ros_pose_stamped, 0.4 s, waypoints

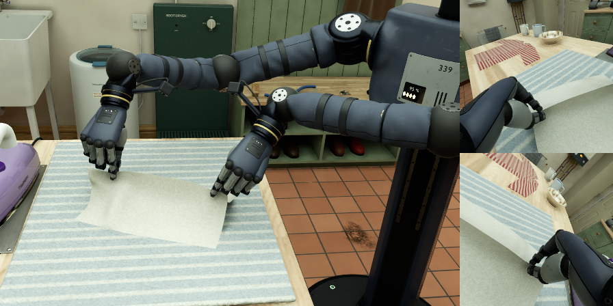R 668 -439 70, 7 3 -100, 90 43 8, 0, tips 15 35 125, 18 49 125, 6 45 66, -10 42 58, -22 41 53. L 571 -240 68, 29 -40 -87, -90 -43 -10, 0, tips 16 -36 126, 17 -52 126, 7 -44 68, -10 -42 60, -22 -40 55. Camera 1215 257 597, -71 -52 -48, -61 79 5
right_pose: {position: {x: 0.6684, y: -0.4389, z: 0.0704}, orientation: {x: 0.533, y: 0.845, z: 0.035, w: 0.022}}
right_gripper: {position: 0.0000}
right_thumb: {thumb_x: 0.0153, thumb_y: 0.0349, thumb_z: 0.1254}
right_index: {index_x: 0.0182, index_y: 0.0487, index_z: 0.1249}
right_middle: {middle_x: 0.0063, middle_y: 0.0447, middle_z: 0.0656}
right_ring: {ring_x: -0.0104, ring_y: 0.0415, ring_z: 0.0584}
right_little: {little_x: -0.0218, little_y: 0.0409, little_z: 0.0528}
left_pose: {position: {x: 0.5709, y: -0.2403, z: 0.0677}, orientation: {x: 0.810, y: -0.528, z: 0.238, w: 0.092}}
left_gripper: {position: 0.0000}
left_thumb: {thumb_x: 0.0164, thumb_y: -0.0364, thumb_z: 0.1256}
left_index: {index_x: 0.0166, index_y: -0.0515, index_z: 0.1255}
left_middle: {middle_x: 0.0065, middle_y: -0.0439, middle_z: 0.0682}
left_ring: {ring_x: -0.0097, ring_y: -0.0415, ring_z: 0.0600}
left_little: {little_x: -0.0217, little_y: -0.0398, little_z: 0.0550}

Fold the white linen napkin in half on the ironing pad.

right_pose: {position: {x: 0.6935, y: -0.4223, z: 0.1139}, orientation: {x: 0.532, y: 0.843, z: 0.065, w: 0.040}}
right_thumb: {thumb_x: 0.0156, thumb_y: 0.0451, thumb_z: 0.1226}
right_index: {index_x: 0.0189, index_y: 0.0405, index_z: 0.1221}
right_middle: {middle_x: 0.0064, middle_y: 0.0448, middle_z: 0.0656}
right_ring: {ring_x: -0.0106, ring_y: 0.0418, ring_z: 0.0584}
right_little: {little_x: -0.0212, little_y: 0.0401, little_z: 0.0532}
left_pose: {position: {x: 0.5957, y: -0.2244, z: 0.1122}, orientation: {x: 0.803, y: -0.534, z: 0.255, w: 0.061}}
left_thumb: {thumb_x: 0.0154, thumb_y: -0.0469, thumb_z: 0.1226}
left_index: {index_x: 0.0175, index_y: -0.0454, index_z: 0.1235}
left_middle: {middle_x: 0.0065, middle_y: -0.0439, middle_z: 0.0675}
left_ring: {ring_x: -0.0098, ring_y: -0.0417, ring_z: 0.0592}
left_little: {little_x: -0.0214, little_y: -0.0397, little_z: 0.0552}
